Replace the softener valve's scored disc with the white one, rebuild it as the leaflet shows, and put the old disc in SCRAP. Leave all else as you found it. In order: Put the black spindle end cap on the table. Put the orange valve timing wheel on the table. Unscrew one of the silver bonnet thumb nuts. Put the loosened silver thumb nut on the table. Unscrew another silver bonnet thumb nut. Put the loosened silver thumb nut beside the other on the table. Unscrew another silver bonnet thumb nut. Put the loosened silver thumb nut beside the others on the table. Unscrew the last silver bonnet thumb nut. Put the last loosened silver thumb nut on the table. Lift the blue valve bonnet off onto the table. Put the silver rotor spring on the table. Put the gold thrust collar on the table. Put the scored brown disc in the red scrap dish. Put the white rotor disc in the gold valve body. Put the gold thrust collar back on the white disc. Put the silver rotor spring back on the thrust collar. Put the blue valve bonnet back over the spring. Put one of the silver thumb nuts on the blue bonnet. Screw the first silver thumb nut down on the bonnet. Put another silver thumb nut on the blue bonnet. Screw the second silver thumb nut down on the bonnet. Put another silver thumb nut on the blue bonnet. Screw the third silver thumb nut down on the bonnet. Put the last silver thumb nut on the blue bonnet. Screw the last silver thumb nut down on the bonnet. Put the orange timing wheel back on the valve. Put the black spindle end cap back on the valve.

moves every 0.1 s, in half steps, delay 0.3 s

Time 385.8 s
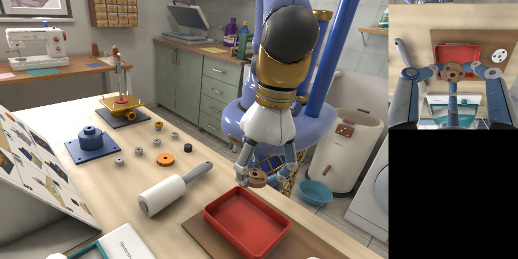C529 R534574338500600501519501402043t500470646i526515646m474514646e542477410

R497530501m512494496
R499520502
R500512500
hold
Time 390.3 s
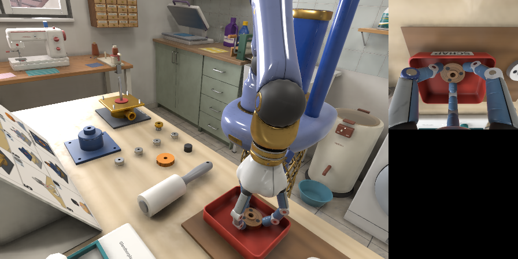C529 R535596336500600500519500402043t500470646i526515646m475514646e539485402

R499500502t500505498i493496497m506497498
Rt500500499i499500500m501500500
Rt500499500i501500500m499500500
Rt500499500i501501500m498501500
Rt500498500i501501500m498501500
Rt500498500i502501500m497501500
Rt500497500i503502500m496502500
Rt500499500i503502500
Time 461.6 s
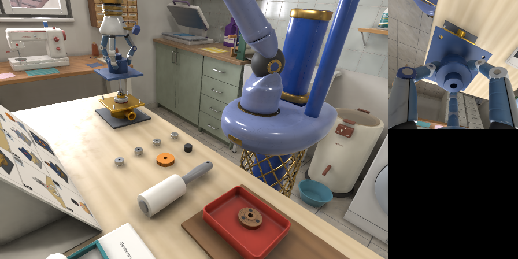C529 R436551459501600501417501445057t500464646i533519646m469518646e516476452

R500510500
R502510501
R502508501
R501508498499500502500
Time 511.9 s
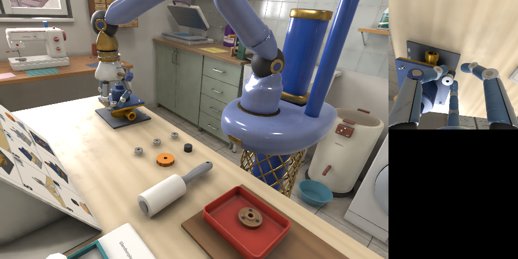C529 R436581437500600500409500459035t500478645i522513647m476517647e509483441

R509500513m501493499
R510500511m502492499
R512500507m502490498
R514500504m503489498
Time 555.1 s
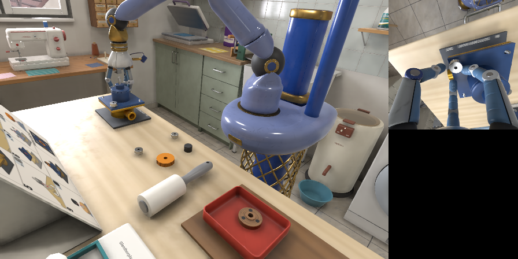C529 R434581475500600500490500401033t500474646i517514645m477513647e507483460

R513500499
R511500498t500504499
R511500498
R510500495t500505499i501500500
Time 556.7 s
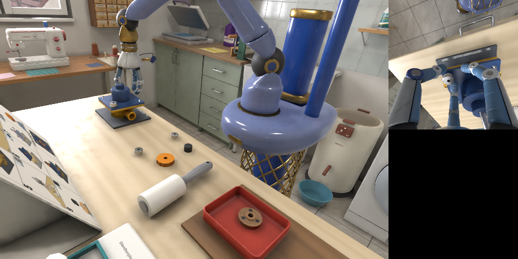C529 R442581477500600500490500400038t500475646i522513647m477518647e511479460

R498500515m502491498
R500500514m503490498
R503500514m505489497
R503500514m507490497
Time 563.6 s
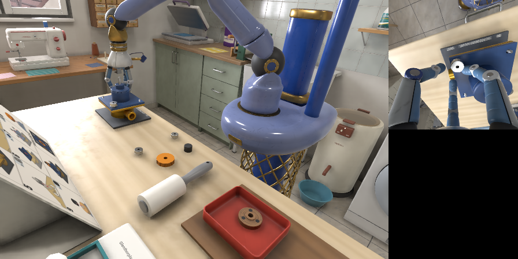C529 R434581476500600500490500401033t500474647i517515645m478512646e506484461

R511500498i507499502
R514500500
R514500497t500504499
R512500496
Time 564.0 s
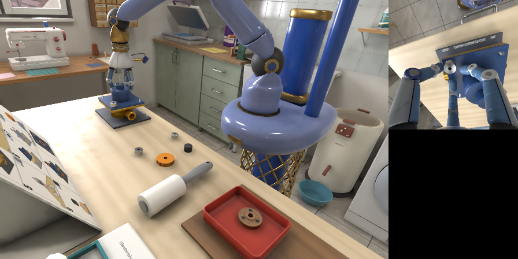C529 R436581474500600501490501401036t500471647i520513646m478512646e508482460

R512500496t500505499
R510500495t500506498
R510500495
R513500501t500507498
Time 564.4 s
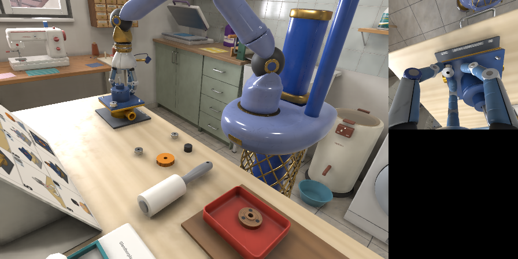C529 R439581474500600501490501401037t500471647i522513647m478512646e509481460

R516500508t500507498
R518500513
R515500517t500501500
R506500513t500497501
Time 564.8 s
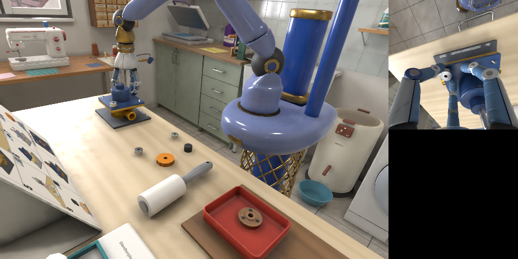C529 R441581474500600500490500401034t500476646i522513647m478512646e511479460

R496500510t500496501
R492500509
R491500511m502494499
R493498512m502493499
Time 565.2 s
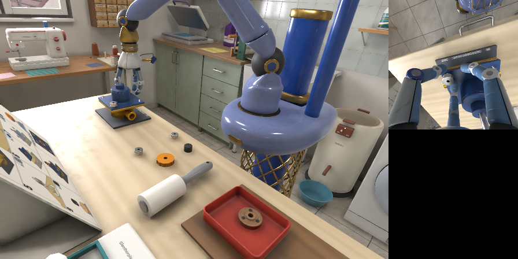C529 R442581476500600500490500400037t500476646i522513647m476517647e512479461

R493498515
R498500515m503491498
R499500516m503490498
R504500517m504489497
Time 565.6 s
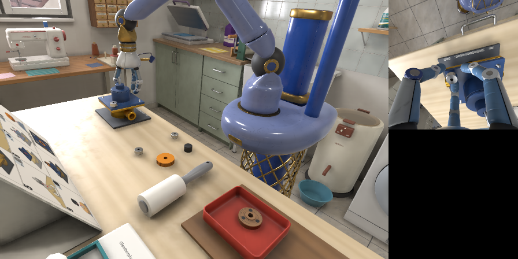C529 R440581478500600500490500400039t500474646i522513647m476518648e510480462

R505500515m506489497
Rm508492497
R503500502m508495497
Rm505497498
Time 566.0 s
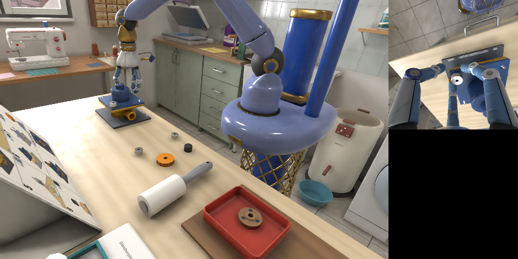C529 R441581481500600500490500401037t500474646i522513647m473510647e510480463

Rm505498499
R499498497m504500499
R494498491m503503500
R489500484500498500500m502505500
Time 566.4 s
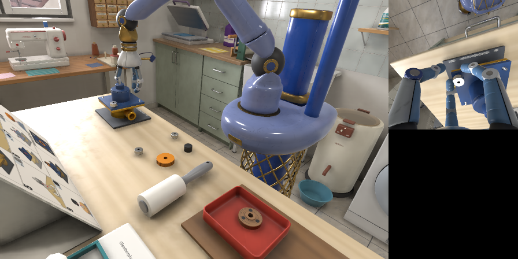C529 R441581481500600500490500401033t500474646i522513647m478504645e510480463

R486500477500490500500m501507501
R489500476500480500500m501508501
R494498484500470500500m502508501e496502495
R496498495500464500500m502507501e498500499
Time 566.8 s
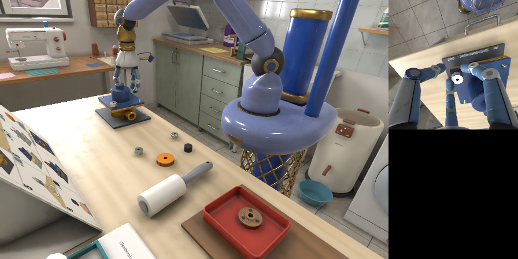C529 R439581478500600501495501400034t500474646i522513647m478507645e509481462

R497500501500464500500m499503501
R499500502499466502500m498500501
R502500501499478502500
Rm498499500
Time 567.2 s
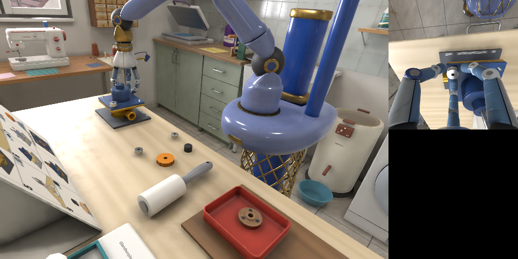C529 R438581477500600501517501401035t500474646i522513647m480514646e509481462

hold
hold
Rt500504500i496498500m504497500
hold
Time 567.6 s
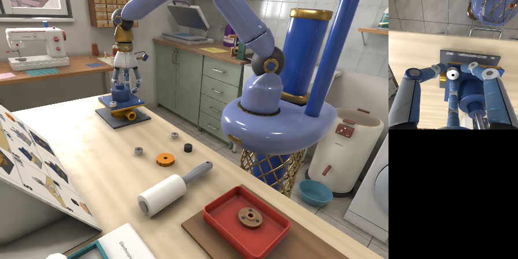C529 R438581477499600500526500404036t500474646i522513647m478513647e509481463

Rt500504500i495498500m504498500
Rt500504500i495497500m505498500
Rt500504500i496497500m505498500
Rt500504500i496497500m505497500
Rt500504500i499500499m500500499
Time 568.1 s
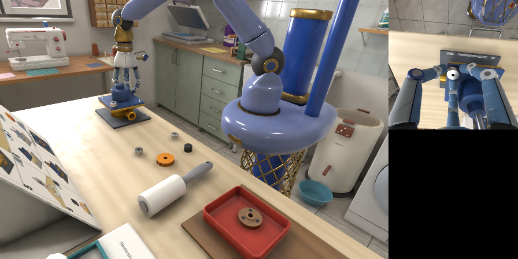C529 R438581477499600500526500404027t500478646i518511647m481510647e509481463

Rt500502499i495498498m505497497
Rt500508496i488493494m513493493
Rt500512494i483490490m519489490
R500498500500506500500t500509496i486492493m515492493
R500498500500514500500t500509496
R500498500500520500500
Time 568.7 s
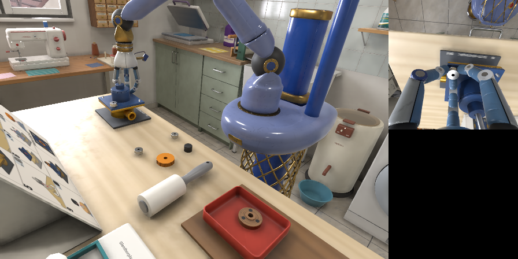C529 R438581477499600500526500404019t500483646i515508646m484509647e509481463

R500500500500524500500i486494493
R500500500500524500500
R500500500500524500500
R499500502500524500500
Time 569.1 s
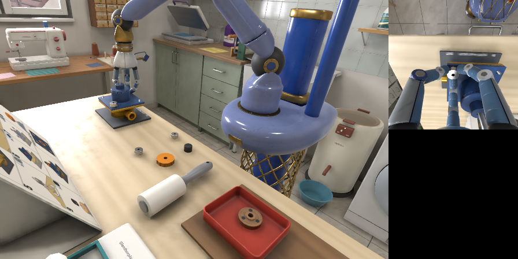C529 R438581477499600500513500401019t500483646i516508646m485509647e509481462

R500500500500522500500
R500500500500522500500
R500498500500524500500i485495493m513491493
R500498500500524500500
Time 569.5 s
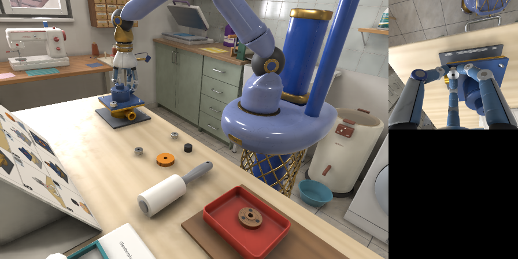C529 R438581477499600500498500400019t500483646i516508647m485510647e509481461

R500500500500522500500
R500500500500522500500
R500500500500524500500
R500500500500524500500i484496493
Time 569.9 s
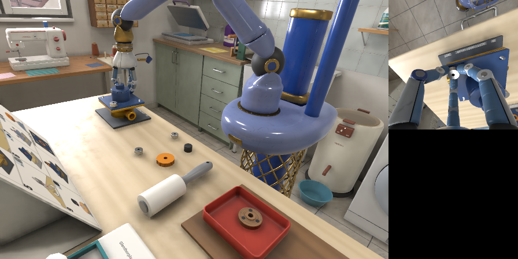C529 R438581477499600500479500402019t500483646i516508646m485510647e508481460

R500500500500524500500
R500500500500524500500t500510495i482495491m515489492
R500500500500522500500t500512494i480494489m516488490
R500498500500518500500t500513493i478493488m518487489
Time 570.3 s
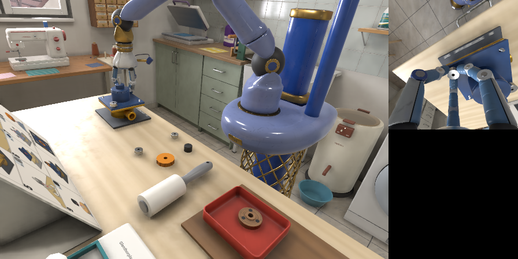C529 R438581477500600500464500407019t500483646i516508647m485510647e508481458

hold
hold
hold
hold
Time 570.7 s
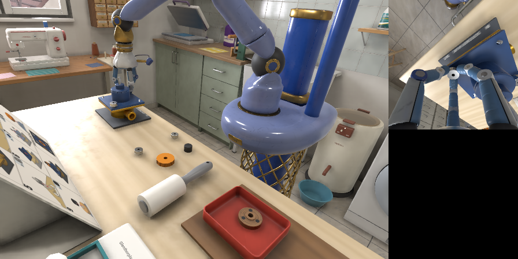C529 R438581477500600500451500413018t500483646i515507646m485509646e508482458

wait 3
Ri478495489
hold
hold
Rt500506497i488497495m509493495
Rt500499500i500499500m501500500
Ri501500500m499500500
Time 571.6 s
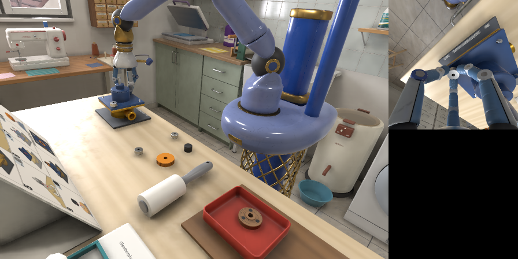C529 R438581477500600500451500413020t500482646i516508647m484510647e508482458

Rt500499500i501501500m499501500
Rt500499500i501501500m498501500
Rt500498500i502502500m498501500
Rt500497499i503502499m497501499
Rt500498500m497501500
Rt500498501i502502500
Rt500498501
R500500500500484500500m499500500
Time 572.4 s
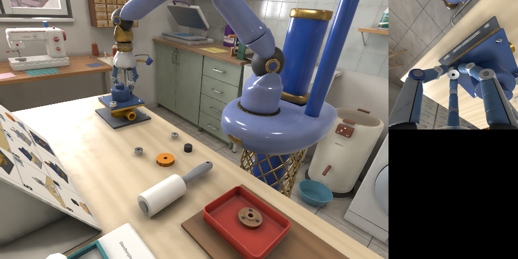C529 R438581477500600500451500413027t500479645i520510646m481511647e508481458

R500500500500454500500i500501500
R500500500500434500500
R500500500500426500500
R500500500500442500500
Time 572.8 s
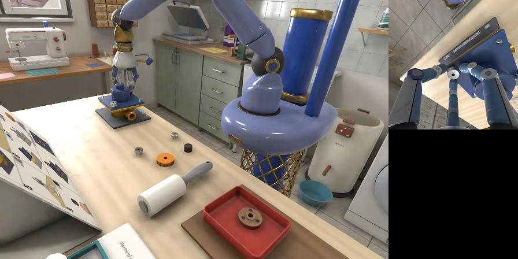C529 R438581477500600500459500409031t500477646i521511647m480512647e508481459

R502500501500472500500
hold
R500500500
R500500500500500500500
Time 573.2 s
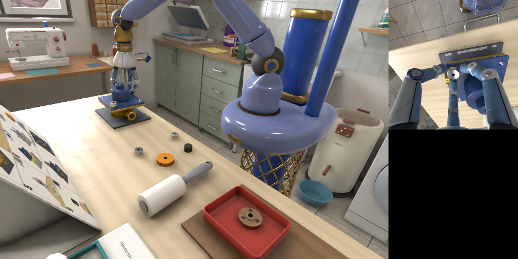C529 R438581477499600500504500400031t500477646i521512647m479512647e509481462

Rt500505500i496498500m505497500
R500498500
Rt500505500i496498500
Rt500505500i496498500m505497500
Rt500501500i496498500m501500500
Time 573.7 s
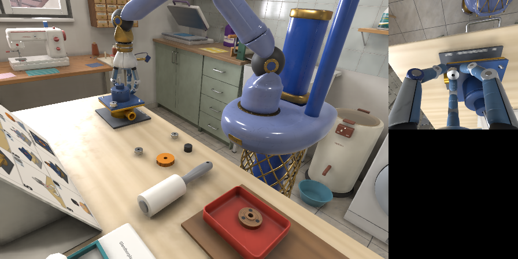C529 R438581477499600500504500400027t500479647i519511647m481511647e509481462

Rt500503499i497498499m504498498
Rt500508496i490494495m511493494
Rt500512494i486492492m515491491
R500500500500504500500t500511495
R500500500500514500500m514492493
R500500500500520500500i488492493m513492493
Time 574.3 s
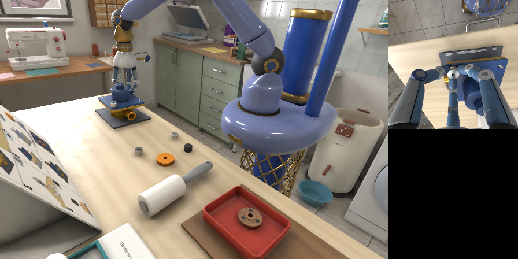C529 R438581477500600500504500400019t500483646i516509647m485509647e509481462

R500498500500520500500
R500498500500522500500i487493493
R502498501500522500500
R502498501500522500500i486495493m511489493
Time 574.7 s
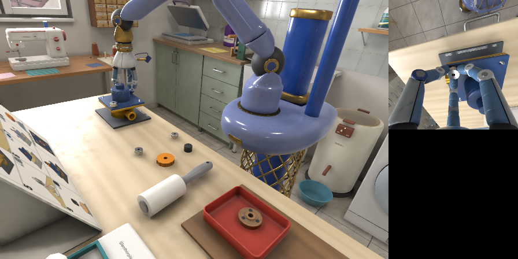C529 R438581477500600500492500400019t500483646i516508646m486510646e509481461

R500498500500522500500t500511495i485495493m512488493
R500498500500522500500t500510495i486496493m510488493
R500498500500520500500t500512494i484496492m512486492
R502498501500520500500t500513494i482495491m513484491
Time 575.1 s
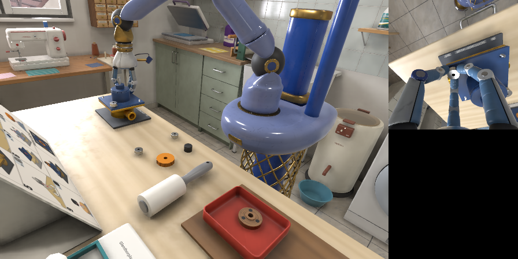C529 R438581477500600500476500403019t500483646i516507646m486511646e508481460

R502498501500522500500t500514493i480495490m515483489
R500500500500520500500m515482489
R500500500500514500500i480496490
R500498500500508500500m514481489
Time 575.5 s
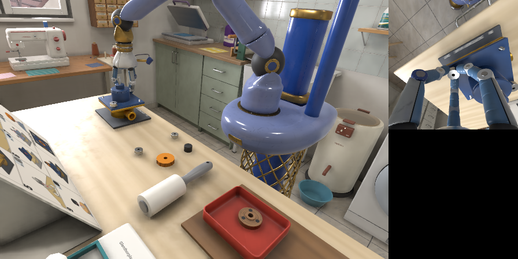C529 R438581477500600500461500408018t500483646i516506646m486511646e508481459

R499498502500506500500
R501498503500508500500i480497490m514480489
R501498503500508500500
R499498502500506500500
